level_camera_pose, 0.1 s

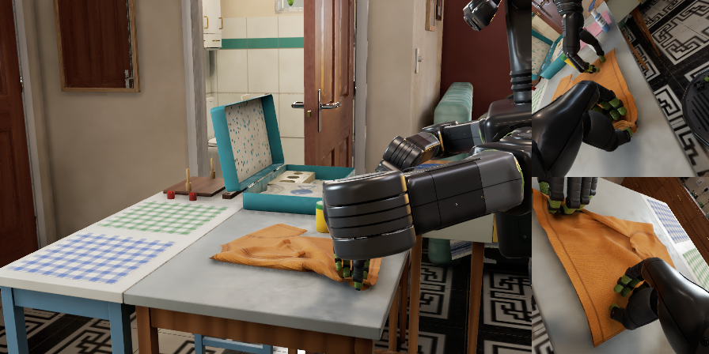R 207 445 1284, -2 100 0, -96 -2 -29, 21, tips 16 29 123, 21 64 125, 4 65 125, -13 60 122, -27 62 109. L 173 443 1076, 1 100 6, -26 6 -96, 22, tips 15 -28 124, 21 -66 125, 4 -66 125, -13 -65 122, -27 -68 110. Base. Camera 460, 0 22 98, 100 2 0
R552611571498600500404498471021t500500500i500500500m500500500r500500500l500500500 L543611519501600506474506404022t500500500i500500500m500500500r500500500l500500500 B500500500

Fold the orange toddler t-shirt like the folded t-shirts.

R552612571499600500404499471023t499499500m500501500l500501500 L543611520502600507475507404015t500496500i500505500m500505500r500504500l500504500
